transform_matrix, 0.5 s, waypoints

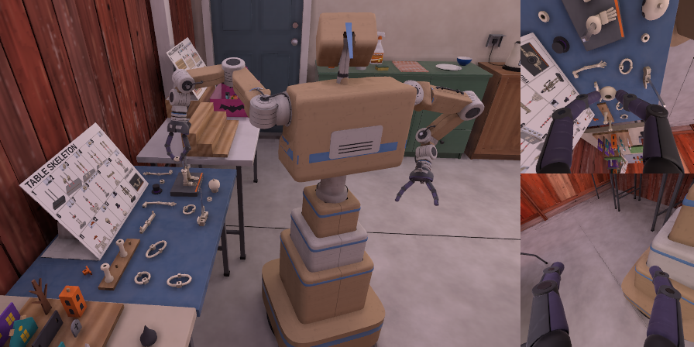R -112 -325 54, -65 56 -51, 74 62 -26, 126, tips 0 -74 146, 0 74 147. L 241 586 211, -27 19 -94, -56 -83 -1, 20, tips 0 20 146, 0 -17 146. Base. Camera -1024 586 881, 82 -23 -53, -27 -96 -1
right matrix: -0.170 0.740 -0.651 -0.112 0.546 0.620 0.563 -0.325 0.820 -0.260 -0.510 0.054; gripper: 0.126; thumb: 0.000 -0.074 0.146; index: 0.000 0.074 0.147
left matrix: 0.785 -0.556 -0.272 0.241 -0.523 -0.831 0.190 0.586 -0.332 -0.007 -0.943 0.211; gripper: 0.020; thumb: 0.000 0.020 0.146; index: 0.000 -0.017 0.146
base: 0.000 0.000 0.000

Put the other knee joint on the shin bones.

right matrix: -0.170 0.740 -0.651 -0.113 0.545 0.620 0.564 -0.325 0.821 -0.259 -0.509 0.054
left matrix: 0.457 -0.870 -0.187 0.343 -0.804 -0.493 0.331 0.554 -0.380 -0.001 -0.925 0.234; gripper: 0.007; thumb: 0.000 0.015 0.145; index: 0.000 -0.010 0.144
